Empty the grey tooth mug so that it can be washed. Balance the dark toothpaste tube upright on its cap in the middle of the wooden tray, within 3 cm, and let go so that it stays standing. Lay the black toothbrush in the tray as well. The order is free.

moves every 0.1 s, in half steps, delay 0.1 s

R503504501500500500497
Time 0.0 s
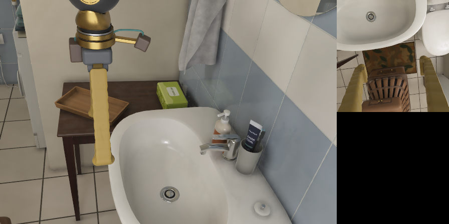C535 R473617385500600500524500403140

R512504505501500497500
R525504511501500493490
R543504519502500487500
R558504525506500483480
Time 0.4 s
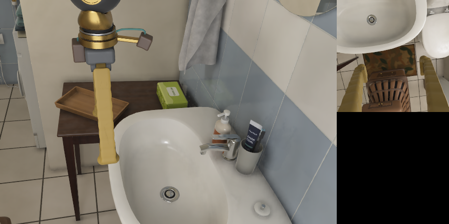C535 R479617387506600501524499403136

R578506532508500477500
R595506538508500470478
R604508545509500467500
R605508546510500465485
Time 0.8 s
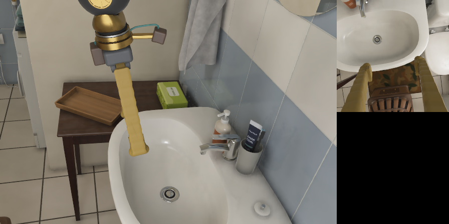C535 R496618395523597506524500403110

R605508546510500465500
R605508544510500465484
R606508545510500465500
R605506546509500463484
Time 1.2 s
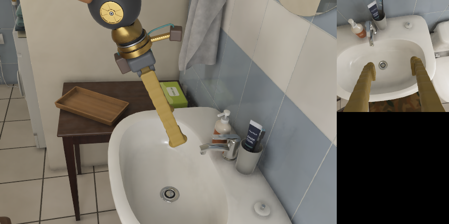C535 R522619405548587512524500403089

R598504543510500465500
R592506540509498467500
R583504536507500473494
R560504525506500478500
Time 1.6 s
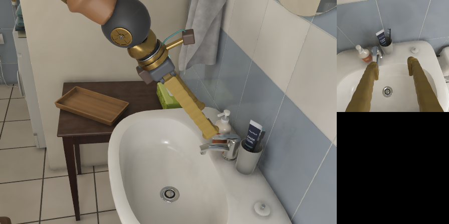C535 R539619412563576516524500403075

R538502518504500484500
R528502514503500489500
R529500515501500490500
R529500515501500490496
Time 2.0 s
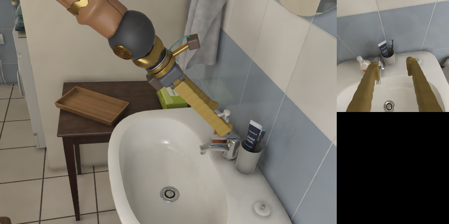C535 R546620415570569517524500403072

R526502513502500492500
R522500510503500494500
R519500510501500495500
R518500508501500495500
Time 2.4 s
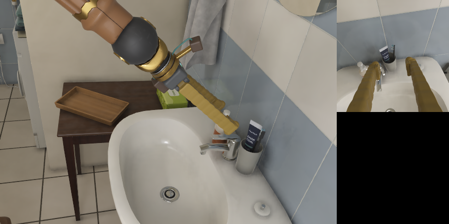C535 R550620417573566518524500403070

R515500505
hold
hold
hold
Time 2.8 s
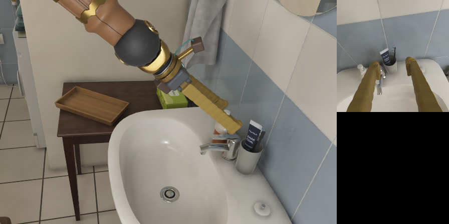C535 R551620418574565518524500403070

hold
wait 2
R505504501
hold
hold
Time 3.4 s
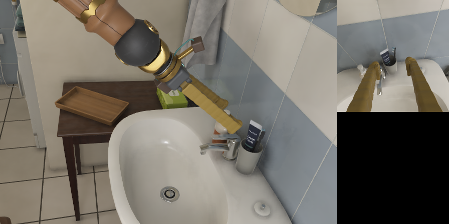C535 R551620418574565518524500403070

hold
R504508500502496499500
R511514499504492495494
R517518497507488492500
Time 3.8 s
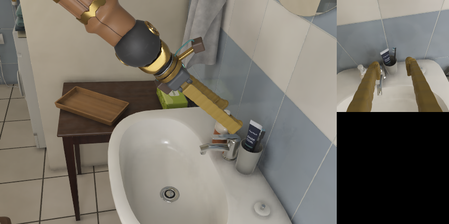C535 R552621418574564520526501403070

R521522497509484488488
R527528494513480486500
R531532494514476485481
R531534494513474483500
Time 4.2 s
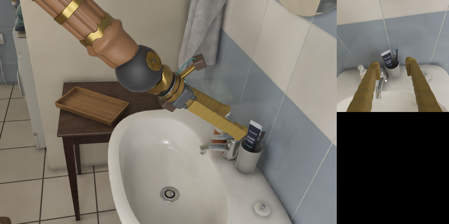C535 R556625417576556534538505408064

R529536495515474482484
R529536495515476482500
R528536493515476482494
R528534493515474482500
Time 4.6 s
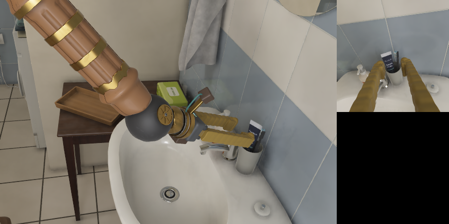C535 R563633415573540555557508418040

R529534495515474482492
R529534495516474484500
R527536494516474484493
R525532495514478485500
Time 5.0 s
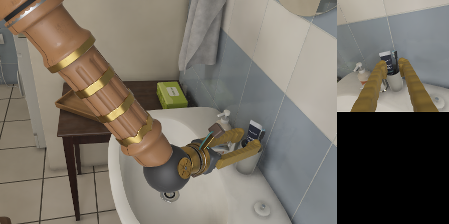C535 R569639414565525572572508432028

R520526495511482487500
R517520497508486491500
R511516499508490493500
R506510499
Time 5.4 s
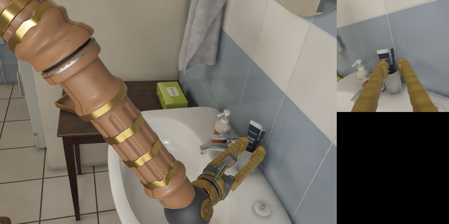C535 R572643413559517579579506440027

hold
hold
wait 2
R503506501
hold
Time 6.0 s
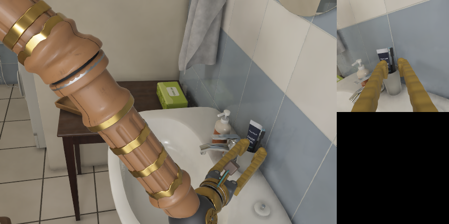C535 R572643413558515580580506441027

hold
hold
R506506506
R509506511
R515508519
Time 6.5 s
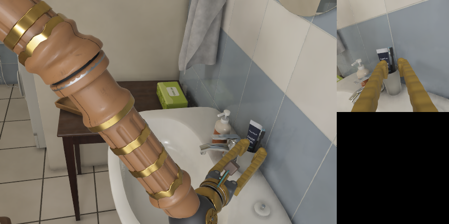C535 R573644414558515580580506441027

R518508524
R519508526
R519508526
R519510526
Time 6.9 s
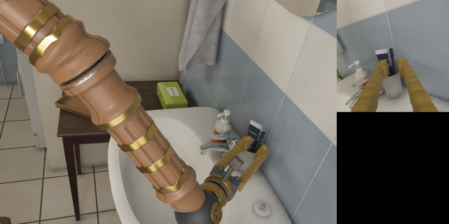C535 R576644419558515580580506441027

R519510526
R516508521
R511506515
R507506508
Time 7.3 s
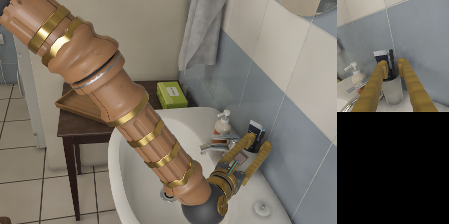C535 R580645423558515580580506441027

hold
hold
R502504499500500500473
hold
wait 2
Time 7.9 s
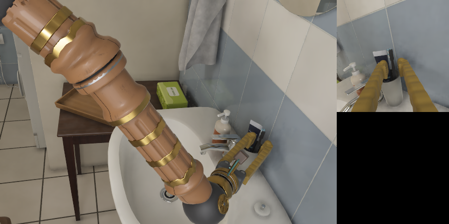C535 R580645424558515580580506441027

hold
hold
hold
hold
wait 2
